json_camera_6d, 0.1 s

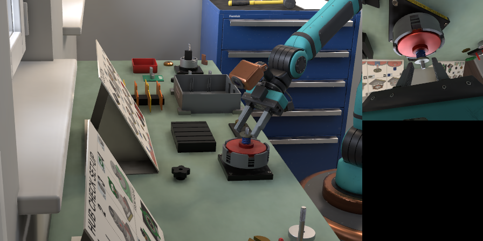R 173 25 1584, -52 82 -23, 70 25 -67, 46. Base. Camera 676, 3 -94 -34
{"arm": {"position": [0.173, 0.025, 1.584], "rotation": [0.491, 0.509, 0.707, 0.701, 0.252, -0.668], "gripper": 0.046}, "base": [0.000, 0.000, 0.000]}

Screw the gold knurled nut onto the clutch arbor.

{"arm": {"position": [0.174, -0.003, 1.582], "rotation": [0.479, 0.470, 0.742, 0.731, 0.256, -0.633], "gripper": 0.046}, "base": [0.000, 0.000, 0.000]}
